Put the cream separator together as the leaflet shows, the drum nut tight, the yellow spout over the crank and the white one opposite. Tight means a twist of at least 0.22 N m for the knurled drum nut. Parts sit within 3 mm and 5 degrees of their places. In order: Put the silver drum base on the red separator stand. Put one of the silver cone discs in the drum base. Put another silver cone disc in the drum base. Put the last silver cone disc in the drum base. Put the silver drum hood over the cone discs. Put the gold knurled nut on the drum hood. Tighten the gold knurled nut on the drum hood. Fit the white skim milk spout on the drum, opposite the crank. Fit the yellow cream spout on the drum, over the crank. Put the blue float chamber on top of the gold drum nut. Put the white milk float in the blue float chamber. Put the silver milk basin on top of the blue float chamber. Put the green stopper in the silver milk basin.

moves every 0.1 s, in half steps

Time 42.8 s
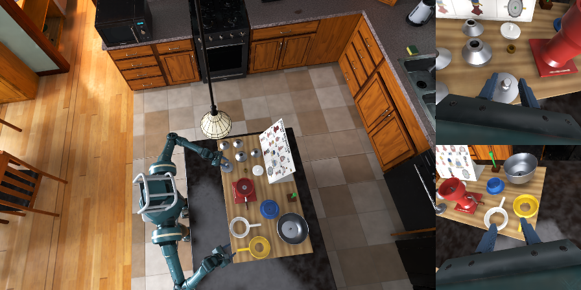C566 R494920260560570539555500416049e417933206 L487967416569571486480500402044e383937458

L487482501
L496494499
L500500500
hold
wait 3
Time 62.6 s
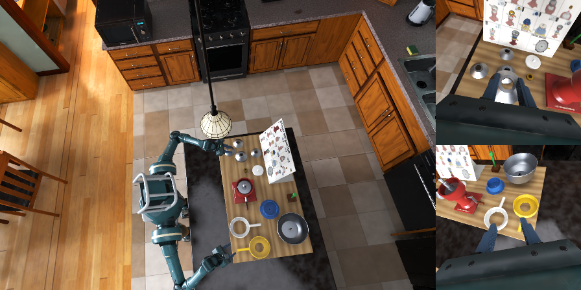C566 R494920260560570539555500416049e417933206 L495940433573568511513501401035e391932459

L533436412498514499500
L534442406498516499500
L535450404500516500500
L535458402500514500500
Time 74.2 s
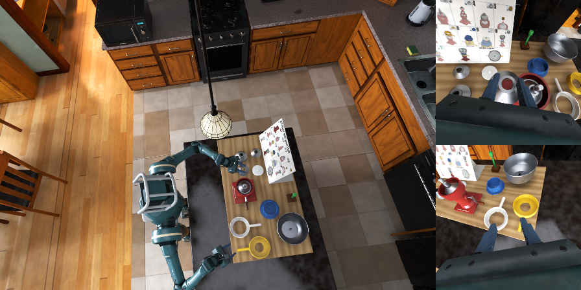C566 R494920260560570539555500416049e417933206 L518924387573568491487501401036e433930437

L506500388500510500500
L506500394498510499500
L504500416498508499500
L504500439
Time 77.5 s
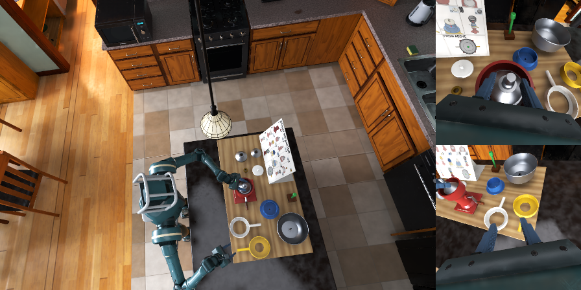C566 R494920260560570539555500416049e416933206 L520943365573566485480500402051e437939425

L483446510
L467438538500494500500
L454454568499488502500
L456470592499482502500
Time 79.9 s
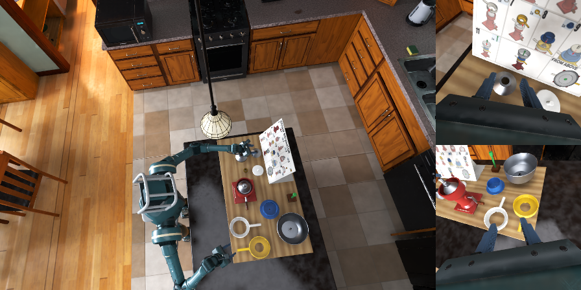C566 R494920260560570539555500416049e416933206 L541964444570567524531501405051e428938437

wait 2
L510524503
L519550505
L525566507
L525564507
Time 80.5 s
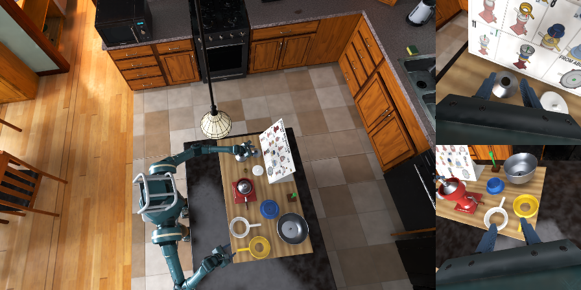C566 R494920260560570539555500416049e416933206 L544972445570567524531501405051e430939433

L519554505498500499500
L513538504
L508518502
hold
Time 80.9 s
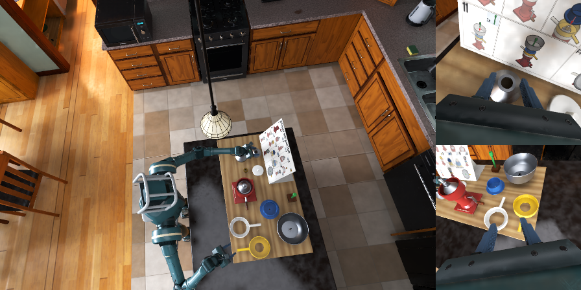C566 R494920260560570539555500416049e416933206 L547981446570567523531500405051e434940429

hold
L500500500500500500460
L500500500500500500460
L500500500500500500460
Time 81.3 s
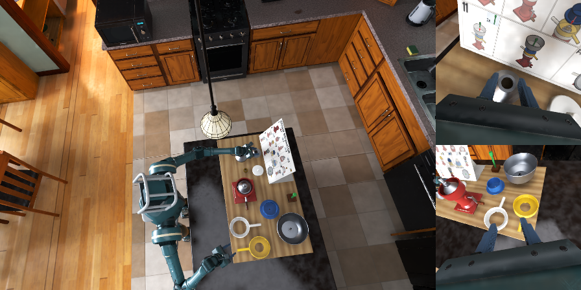C566 R494920260560570539555500416049e416933206 L547981446570567523531500405042e434939429

L500502500500500500490
L499502502502500501490
L499502502501500502490
L500502500499500502490
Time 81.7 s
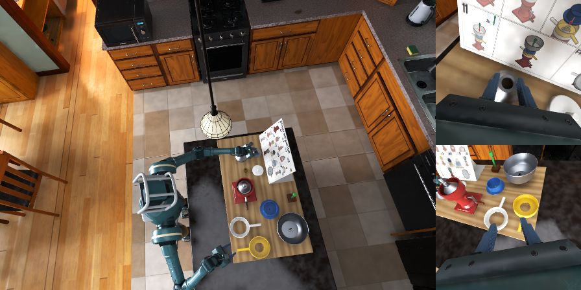C566 R494920260560570539555500416049e416933206 L547981446570567523531501405036e434939429

L500502500
hold
hold
hold
L500470500
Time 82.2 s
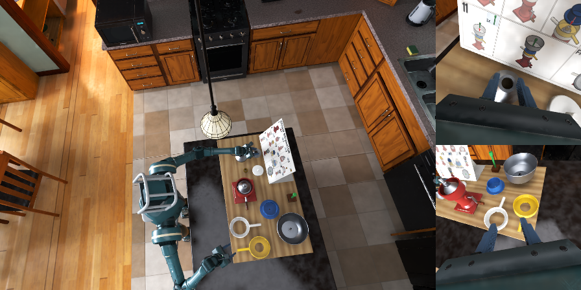C566 R494920260560570539555500416049e416933206 L547981446570568523531500405036e434939429

L500442500
L502426501
L500442500
L500464500
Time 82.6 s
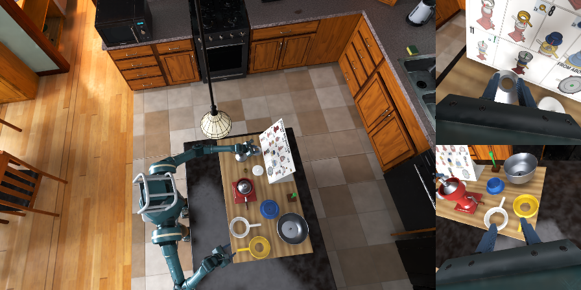C566 R494920260560570539555500416049e416933206 L547969446570568523531500405036e434936432

L499488502
hold
hold
L494476478501504498500
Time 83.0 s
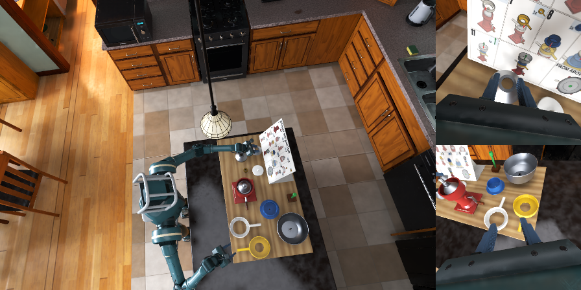C566 R494920260560570539555500416049e416933206 L547967446570568523531500405036e434935432

L486452455500508500500
L478430436500514500500
L475422427500516500500
L474418422500518500500
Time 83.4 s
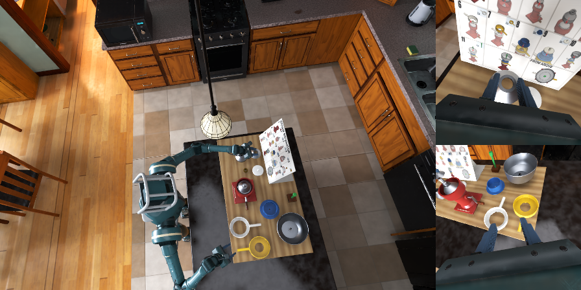C566 R494920260560570539555500416049e416933206 L543953432572567516522500402036e431934436

L472416420500518500500
L473418418500518500500
L470420413499518502500
L469430409499518502500
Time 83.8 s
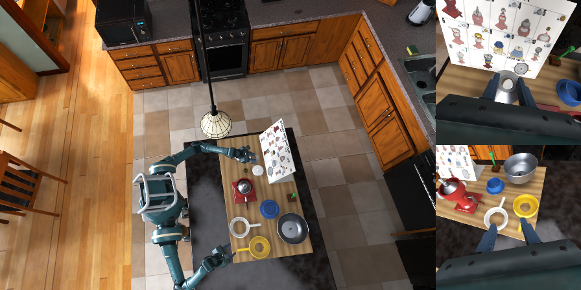C566 R494920260560570539555500416049e416933206 L537936415574567507509501400036e433931436

L466436404500518500500
L466450399500518500500
L465458395500520500500
L464470390498520501500
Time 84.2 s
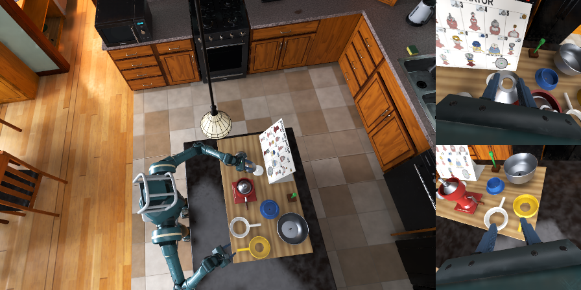C566 R494920260560570539555500416049e416933206 L530926394574567497496501400036e437928433

L461480387498518501500e524504465
L461490387500518500500e523508461
L461494392500518500500e521508460
L468498412500514500500
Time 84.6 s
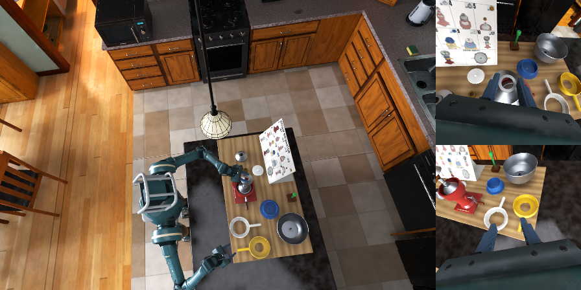C566 R494920260560570539555500416049e416932206 L522923371573567488483500401036e442929426

L476500437500510500500
L488500468
hold
hold
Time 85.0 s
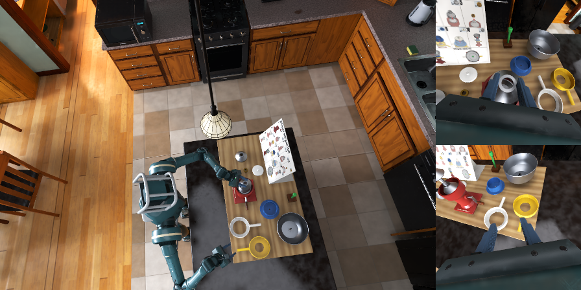C566 R494920260560570539555500416049e416933206 L520924365573567486480500402036e443929422

hold
hold
L500500500
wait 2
L498510501
L496522501498500501500
L496540501
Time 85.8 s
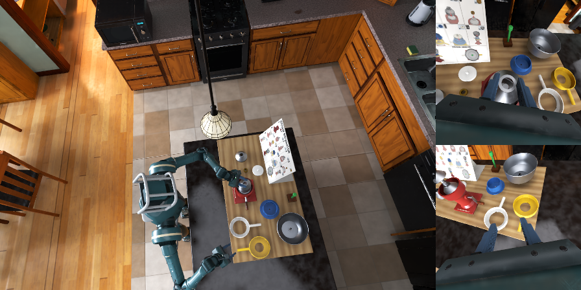C566 R494920260560570539555500416049e416933206 L520927365572568485480499402036e443931423

L498552501
L500558500
L500556500
L500546500
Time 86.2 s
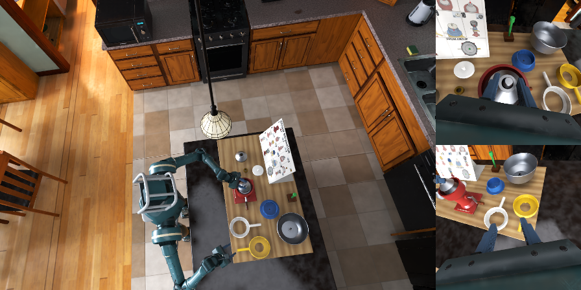C566 R494920260560570539555500416049e416933206 L520937365572568485480499402036e439937424

L500530500
L500514500
hold
hold
L500502500500500500515
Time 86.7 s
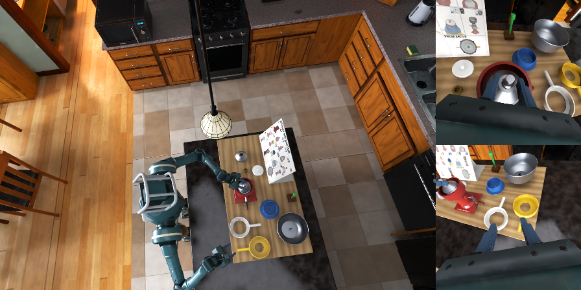C566 R494920260560570539555500416049e416933206 L520941365572567485480499402036e437938425

hold
hold
L500500500
hold
hold
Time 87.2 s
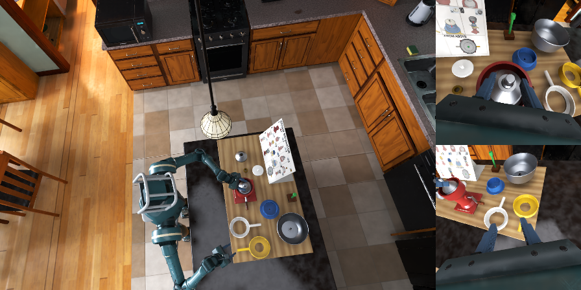C566 R494920260560570539555500416049e416933206 L520941365572567485480499402051e437939425

L493470504
L485442517
L484436552500498500504
L488452588502494501503
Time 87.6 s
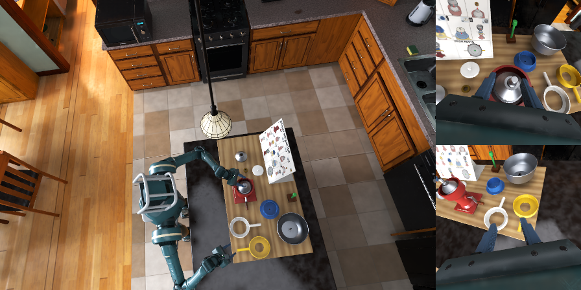C566 R494921260560570539555500416049e416933206 L517932369573567485481499402053e438935428

L491478609500492500500
L491504614500492500500
L492530610500494500500
L492548606500492500500
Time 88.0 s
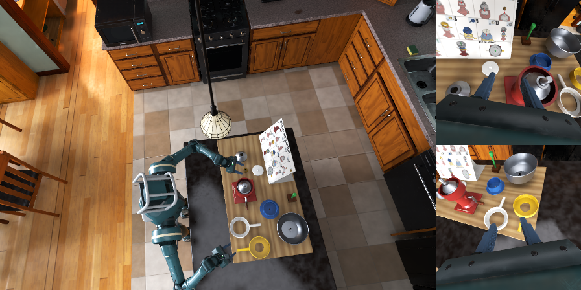C566 R494920260560570539555500416049e416933206 L515933395573567490487500401054e427934441

L492558604500492500500
L493558602502492501503
L492558604502492501500
L492558604500492500500
